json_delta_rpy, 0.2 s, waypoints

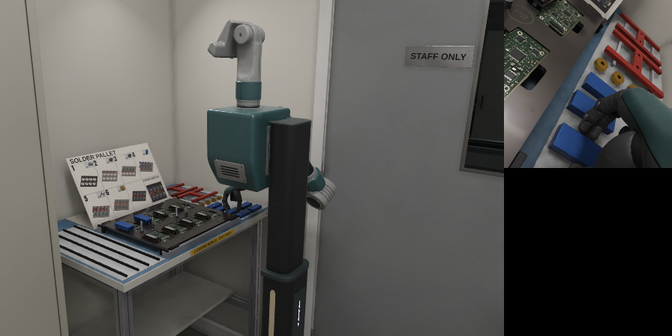R 388 -390 19, 0 0 -100, 100 0 0, 35, tips 15 21 125, 24 72 126, 7 71 126, -10 40 66, -21 39 60. Base. Camera -653 1017 669, 54 -80 -26, -83 -56 2

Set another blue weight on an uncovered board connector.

{"arm": {"position": {"x": -0.2, "y": -0.1, "z": -1.7}, "rotation": {"roll": 0.1, "pitch": 0.0, "yaw": 0.0}, "grip": 0.26, "thumb": {"thumb_x": 0.0, "thumb_y": 5.0, "thumb_z": 0.0}, "index": {"index_x": 0.0, "index_y": -6.6, "index_z": 0.0}, "middle": {"middle_x": 0.0, "middle_y": -6.1, "middle_z": 0.0}, "ring": {"ring_x": 0.0, "ring_y": 0.1, "ring_z": 0.0}, "little": {"little_x": 0.2, "little_y": -0.1, "little_z": 0.0}}, "base": {"forward": 0.1, "left": 0.0, "turn_left": 0.0}}
